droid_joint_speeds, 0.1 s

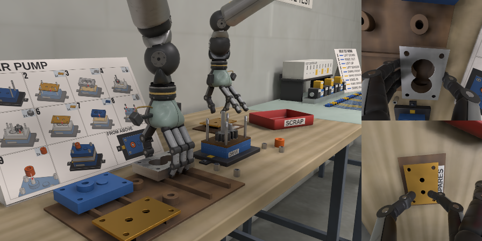R joints 83 19 -124 53 -56 15 -49, 644 -237 70, 0 1 -100, -100 1 0, 24, tips 0 -22 145, 23 103 129, 0 20 147, -23 102 129. L joints 80 38 -121 96 -53 -12 -35, 468 230 35, 0 0 -100, 100 -2 0, 78, tips 0 49 145, 23 -47 147, 0 -46 147, -23 -46 147. Torso joints 925. Base. Camera -32 737 287, 65 -73 -21, -75 -66 -1

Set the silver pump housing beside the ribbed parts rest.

[0.00, 0.00, 0.00, 0.01, 0.00, 0.00, 0.00, 0.81, 0.000, 0.000, 0.000, 0.000, 0.000, 0.000, 0.000, 0.000, 0.000, 0.000, 0.000, 0.000, 0.00, 0.00, 0.00, 0.00, 0.00, 0.00, 0.00, 0.37, 0.000, 0.000, 0.000, 0.000, 0.000, 0.000, 0.000, 0.000, 0.000, 0.000, -0.010, 0.000, -0.001, 0.000, 0.000, 0.00]
